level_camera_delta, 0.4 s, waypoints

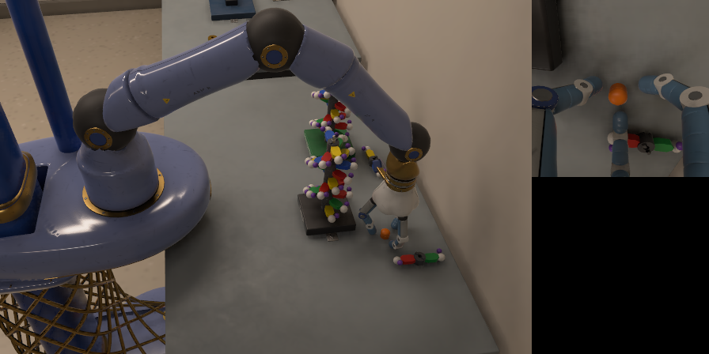R 257 878 748, -1 100 0, 97 1 -24, 44, tips 0 -30 146, 26 15 146, -26 15 146. Base. Camera 1675, 0 69 72, 100 0 0

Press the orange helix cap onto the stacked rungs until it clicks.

R501502500500500500491t500504500i496498500m504498500 B500500500
